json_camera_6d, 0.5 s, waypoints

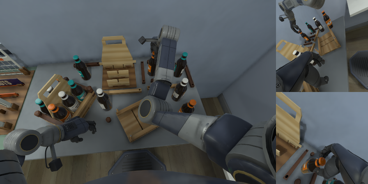R 93 -215 759, 0 49 87, -10 -86 49, 35, tips 15 21 124, 24 71 125, 6 72 125, -10 40 66, -22 39 59. L -223 186 586, 0 50 86, -75 57 -33, 41, tips 15 -19 124, 24 -75 125, 6 -74 125, -10 -40 66, -21 -39 59. Base. Head -6 60. Camera 733, 0 -50 -87
{"right": {"position": [0.093, -0.215, 0.759], "rotation": [-0.994, 0.089, -0.055, -0.105, -0.864, 0.492], "gripper": 0.035, "thumb": [0.015, 0.021, 0.124], "index": [0.024, 0.071, 0.125], "middle": [0.006, 0.072, 0.125], "ring": [-0.010, 0.040, 0.066], "little": [-0.022, 0.039, 0.059]}, "left": {"position": [-0.223, 0.186, 0.586], "rotation": [0.661, 0.648, -0.378, -0.751, 0.571, -0.332], "gripper": 0.041, "thumb": [0.015, -0.019, 0.124], "index": [0.024, -0.075, 0.125], "middle": [0.006, -0.074, 0.125], "ring": [-0.010, -0.040, 0.066], "little": [-0.021, -0.039, 0.059]}, "base": [0.000, 0.000, 0.000], "head": [-0.100, 1.050]}

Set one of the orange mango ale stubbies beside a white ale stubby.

{"right": {"position": [0.092, -0.215, 0.761], "rotation": [-0.995, 0.091, -0.049, -0.104, -0.863, 0.494], "gripper": 0.019, "thumb": [0.015, 0.030, 0.125], "index": [0.024, 0.061, 0.125], "middle": [0.006, 0.064, 0.125], "ring": [-0.010, 0.040, 0.066], "little": [-0.022, 0.039, 0.058]}, "left": {"position": [-0.223, 0.186, 0.585], "rotation": [0.664, 0.647, -0.376, -0.748, 0.573, -0.335], "gripper": 0.041, "thumb": [0.015, -0.019, 0.124], "index": [0.024, -0.075, 0.125], "middle": [0.006, -0.074, 0.125], "ring": [-0.010, -0.040, 0.066], "little": [-0.021, -0.039, 0.058]}, "base": [0.000, 0.000, 0.000], "head": [-0.102, 1.049]}
